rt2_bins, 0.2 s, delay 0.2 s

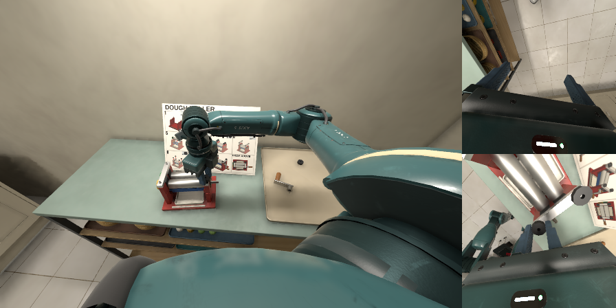R 414 -134 156, 0 0 -100, 56 -83 0, 26. L 275 419 253, 0 0 -100, -50 87 0, 110. Base. Head -31 43. Camera 100 -43 560, 62 -38 -69, -52 -86 0

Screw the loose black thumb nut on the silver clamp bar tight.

0 128 128 128 128 128 43 255 128 128 128 128 128 128 0 128 128 128 128 128
